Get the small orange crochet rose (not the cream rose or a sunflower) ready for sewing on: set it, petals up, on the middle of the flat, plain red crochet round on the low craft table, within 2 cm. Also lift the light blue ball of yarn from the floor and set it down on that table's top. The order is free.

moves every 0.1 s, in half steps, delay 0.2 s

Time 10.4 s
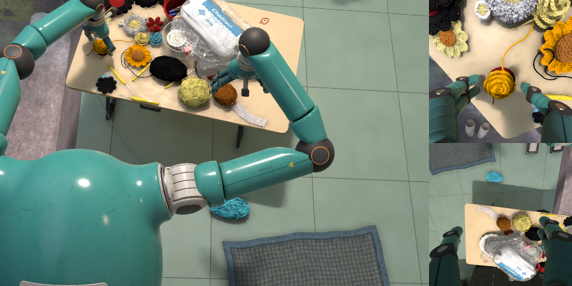C569 R551808400500600500400500502126t500425646i512574647m488574647e591779344 L445871468501600500570500429069t500544646i512458647m488457647e401799409

L488420485
L484424481
L486434480
L490456487
L496482495498500501500
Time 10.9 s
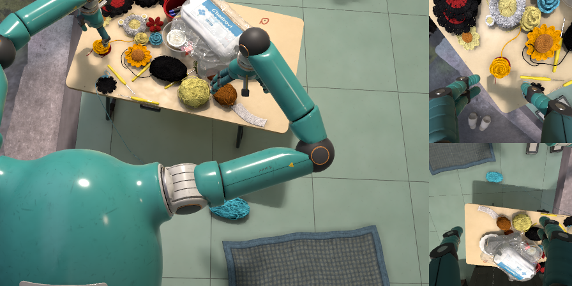C569 R551808399500600500400500502126t500425646i512574647m488574647e591779343 L442853465501600501570500429069t500544646i512458647m488457647e390789410

L499498498
hold
Rt500501500i500499500m500499500
R502514495500496500500t500505500i500495500m500495500
R503534486500488500500e508534486
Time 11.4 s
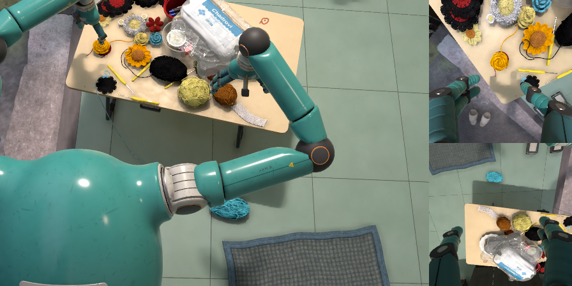C569 R551808399500600500400500502126t500425646i512573647m488573647e591779344 L441848463501600500570500429069t500544646i512458647m488457647e389788410

R506558476500480500500i500498500m500498500e512546470
R509576469500476500500t500507502i500495501m500495501e512548454
R513588463500472500500t500501500i500501500m500501500e510540443
R513594461500470500500t500505502i500495501m500495501e509528434
R511600457500468500500t500498499i500501499m500501499e506532433
